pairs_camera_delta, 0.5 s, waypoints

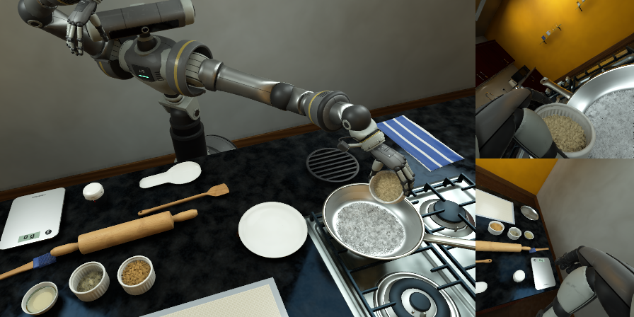R -410 -322 951, 6 76 65, -49 59 -64, 81, tips 13 -10 103, 18 89 104, 3 89 105, -11 90 102, -24 88 86. L 404 74 893, 21 88 43, -63 -22 75, 81, tips 14 12 102, 17 -83 104, 3 -81 106, -10 -78 103, -23 -73 92. Camera 809, -6 -76 -65

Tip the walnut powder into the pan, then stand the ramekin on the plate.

R: position x=+0 y=+0 z=+0 | L: position x=-6 y=+11 z=-5 rotation rx=+12.7 ry=+11.8 rz=-10.3 grip=-14 thumb thumb_x=-3 thumb_y=-22 thumb_z=+3 index index_x=+0 index_y=+25 index_z=+1 middle middle_x=+0 middle_y=+24 middle_z=-3 ring ring_x=+0 ring_y=+3 ring_z=+0 little little_x=+0 little_y=+0 little_z=+0
